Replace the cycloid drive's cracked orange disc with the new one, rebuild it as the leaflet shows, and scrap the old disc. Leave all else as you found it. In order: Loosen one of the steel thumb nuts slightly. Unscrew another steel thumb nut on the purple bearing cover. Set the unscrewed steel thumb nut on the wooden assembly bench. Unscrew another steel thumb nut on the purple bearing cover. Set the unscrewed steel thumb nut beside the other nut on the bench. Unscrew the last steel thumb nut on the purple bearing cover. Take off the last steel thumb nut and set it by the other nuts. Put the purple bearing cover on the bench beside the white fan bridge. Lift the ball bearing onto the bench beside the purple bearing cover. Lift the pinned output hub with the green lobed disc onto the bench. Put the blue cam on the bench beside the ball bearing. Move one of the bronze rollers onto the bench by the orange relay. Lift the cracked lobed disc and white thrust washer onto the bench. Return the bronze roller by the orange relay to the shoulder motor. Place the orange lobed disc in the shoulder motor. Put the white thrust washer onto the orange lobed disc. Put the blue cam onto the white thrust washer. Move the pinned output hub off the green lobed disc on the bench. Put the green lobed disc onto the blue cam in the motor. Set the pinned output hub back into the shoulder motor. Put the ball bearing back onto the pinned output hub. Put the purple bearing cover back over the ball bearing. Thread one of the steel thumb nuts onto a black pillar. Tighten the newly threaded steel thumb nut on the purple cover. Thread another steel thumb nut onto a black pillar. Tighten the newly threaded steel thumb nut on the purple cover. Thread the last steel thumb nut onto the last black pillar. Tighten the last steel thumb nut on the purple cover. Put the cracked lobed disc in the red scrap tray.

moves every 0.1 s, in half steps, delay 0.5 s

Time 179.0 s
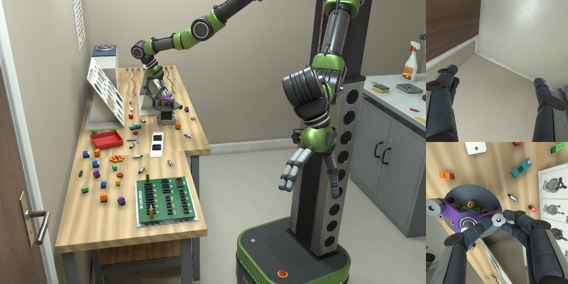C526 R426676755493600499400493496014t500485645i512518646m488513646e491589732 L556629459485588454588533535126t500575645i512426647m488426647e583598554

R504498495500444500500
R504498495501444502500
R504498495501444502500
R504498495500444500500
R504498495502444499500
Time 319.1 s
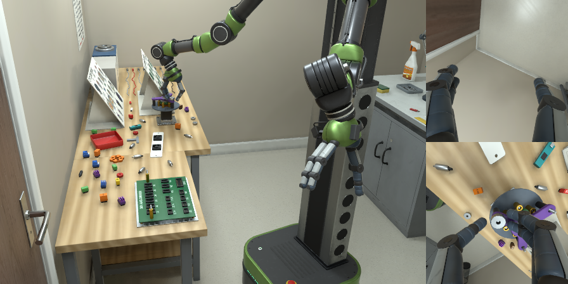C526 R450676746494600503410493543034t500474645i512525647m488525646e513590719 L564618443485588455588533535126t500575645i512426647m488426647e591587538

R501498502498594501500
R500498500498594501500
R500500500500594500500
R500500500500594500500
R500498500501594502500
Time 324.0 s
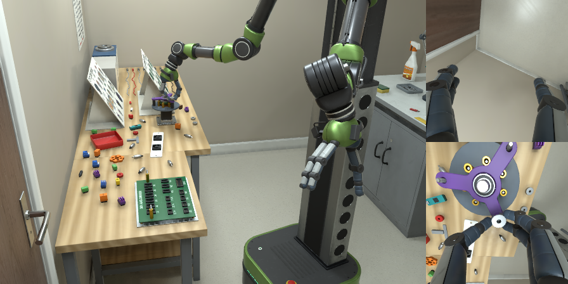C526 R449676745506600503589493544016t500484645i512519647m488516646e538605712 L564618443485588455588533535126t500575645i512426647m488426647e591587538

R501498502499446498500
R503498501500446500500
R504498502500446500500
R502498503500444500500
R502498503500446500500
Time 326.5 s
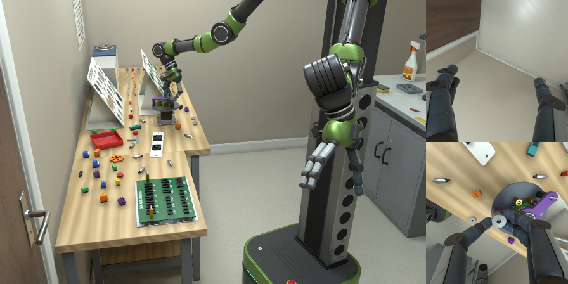C526 R451676746494600503415493551016t500484645i512519647m488516646e514590720 L564617443485588454588533535126t500575645i512426647m488426647e591587538

R500498500500446500500
R500498500500444500500
R502498499501444502500
R502498499503444501500
R502498499503444501500
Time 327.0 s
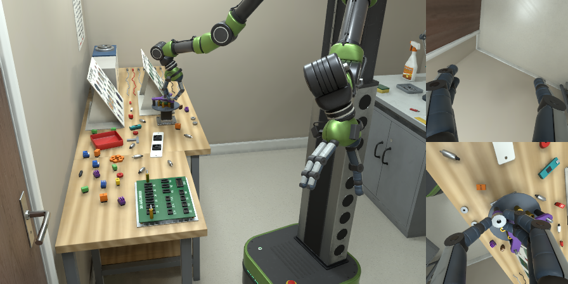C526 R451676746493600501401493511016t500484645i512519647m488516647e513591718 L564617443485588454588533535126t500575645i512426647m488426647e591587538

R500498500503444501500
R500498500500444500500
R500498500500444500500
R502498499501444502500
R502498499501444502500
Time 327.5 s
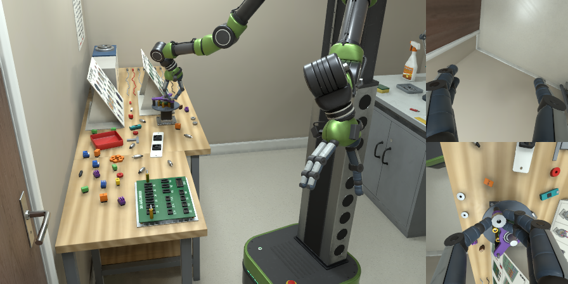C526 R450676747494600498405493469016t500484645i512518647m488516647e515593715 L564617443485588454588533535126t500575645i512426647m488426647e591587538

R502498499501444502500
R502498499501444502500
R501498497501446502500
R501498497501446502500
R501498497501444502500
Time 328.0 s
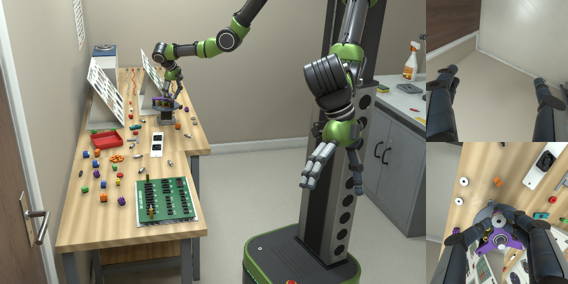C526 R450676747495600495427493432016t500484645i512518647m488516646e519596712 L564617443485588454588533535126t500575645i512426647m488426647e591587538

R502500499501444502500
R502498499501444502500
R501498497501444502500
R501498497501444502500
R501498497501446502500
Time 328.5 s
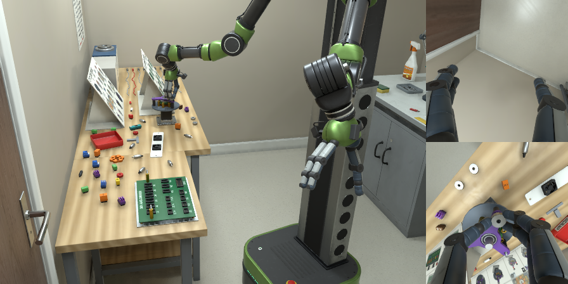C526 R449676747498600493461493408016t500484645i512518647m488515646e524600710 L564617443485588454588533535126t500575645i512426647m488426647e591587538

R502498499500446500500
R502498499500444500500
R502498499499444503500
R502500499499444503500
R502500499499446503500
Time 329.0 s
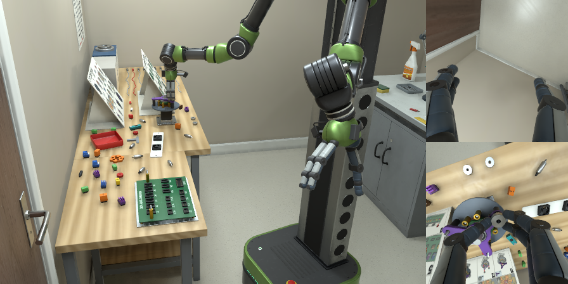C526 R449676747501600493503493400016t500484645i512518647m488515646e530603708 L564617443485588455588533535126t500575645i512426647m488426647e591587538

R502500499501446502500
R502500499500448500500
R502500499500452500500
R502500499498462501500
R503498501499472503500
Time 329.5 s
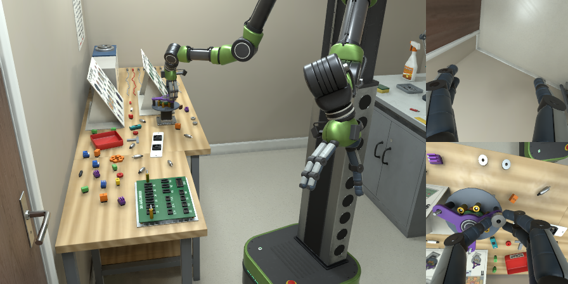C526 R449676746503600494544493411016t500484645i512518647m488515646e536605707 L564618443485588455588533535126t500575645i512426647m488426647e591587538

hold
hold
hold
hold
hold
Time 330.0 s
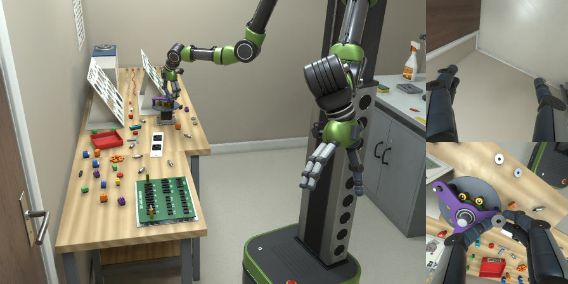C526 R449676746506600495573493432016t500484645i512518647m488515646e539606707 L564618443485588455588533535126t500575645i512426647m488426647e591587538

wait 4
Rt500505498i500495498m500496498
Rt500501500i500499500m500499500
Rt500499500i500501500m500501500
Rt500498500i500503500m500503500
Rt500497500i500504500m500504500
Rt500493500i500507500m500508500
Rt500493500i500504500m500508500
Rm500505500
hold
hold
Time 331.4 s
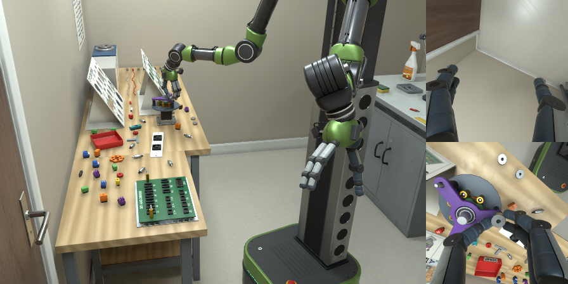C526 R449675746505600496576493435020t500482645i512520647m488517647e540606707 L564618443485588455588533535126t500575645i512426647m488426647e591587538

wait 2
R503500501500506500500
R503498501500516500500
R503498501500530500500
R502498503500544500500
R502500503500560500500
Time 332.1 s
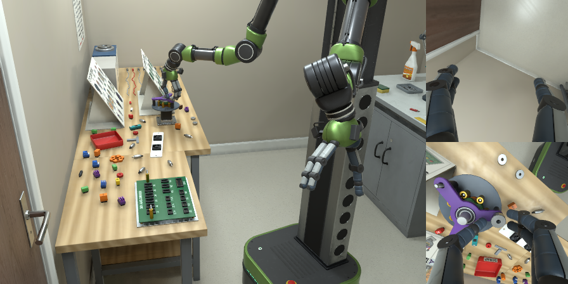C526 R449675746505600496576493435034t500474645i512525647m488525647e540606707 L564618443485588455588533535126t500575645i512426647m488426647e591587538

R502500503500574500500
R502498503500584500500
R505498504500590500500
R502498503500594500500
R504500502500594500500
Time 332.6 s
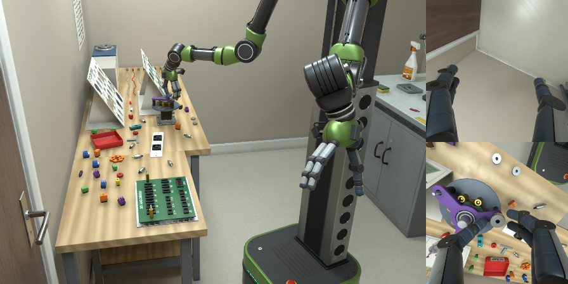C526 R449675746504600495564493424034t500474645i512525647m488525647e539606707 L564618443485588455588533535126t500575645i512426647m488426647e591587538

R503498501500594500500
R504498502499594498500
R506498501499594498500
R504498502499592498500
R506498501500592500500
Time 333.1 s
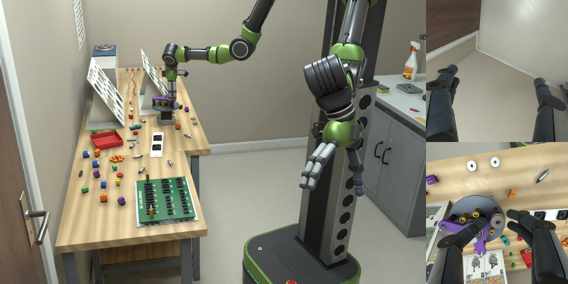C526 R450675746500600493506493400034t500474645i512525647m488525647e532604707 L564618443485588455588533535126t500575645i512426647m488426647e591587538

R503498501500592500500
R504498499499594498500
R504498499499594498500
R504498499499594498500
R503498498500592500500
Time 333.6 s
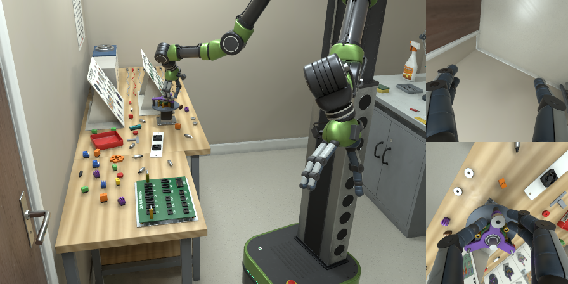C526 R450675746495600494438493422034t500474645i512525647m488525647e522598711 L564618443485588455588533535126t500575645i512426647m488426647e591587538

R503498498500592500500
R503498498500594500500
R503498498497594499500
R502498499497594499500
R502498499498594501500
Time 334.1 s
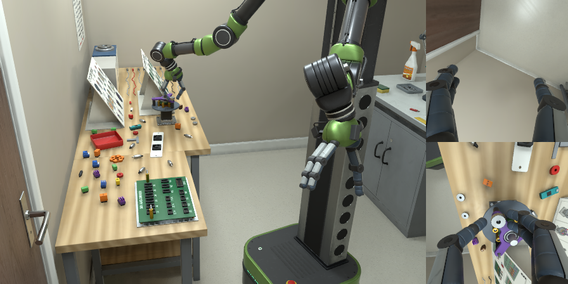C526 R450675746493600499402493483034t500474645i512525647m488525647e515593716 L564618443485588455588533535126t500575645i512426647m488426647e591587538

R502498499500592500500
R502500499500590500500
R502500499500584500500
R500500500498574501500
R502498499498562501500
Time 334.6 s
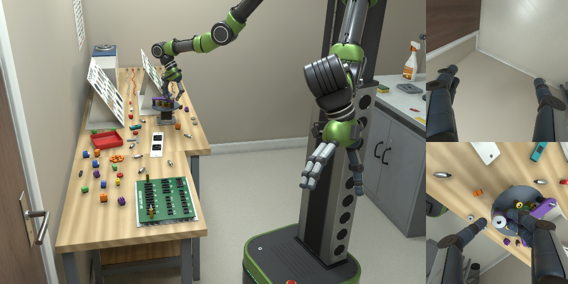C526 R450675745494600504415493553034t500474645i512525647m488525647e514591720 L564618443485588455588533535126t500575645i512426647m488426647e591587538

R500498500498546501500
R503498501500530500500
R501498502500516500500
hold
hold
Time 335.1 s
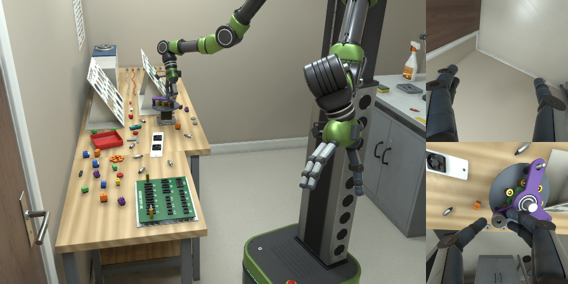C526 R450676745498600507467493594034t500474645i512525647m488525647e519594721 L564618443485588455588533535126t500575645i512426647m488426647e591587538

hold
Rt500505500i500494500m500495500
hold
Rt500505500i500494500m500495500
Rt500505500i500494500m500495500
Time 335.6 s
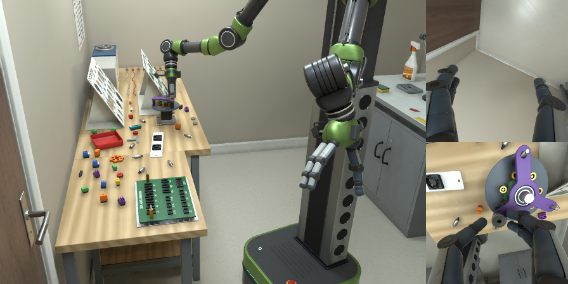C526 R450675745500600507490493599034t500474645i512525647m488525647e522596720 L564618443485588455588533535126t500575645i512426647m488426647e591587538

Rt500505500i500499499m500495500
Rt500505500m500495500
Rt500499500i500497499m500499500
Rt500502499i500494499m500497499
Rt500506498i500491498m500495498
Rt500506498i500492498
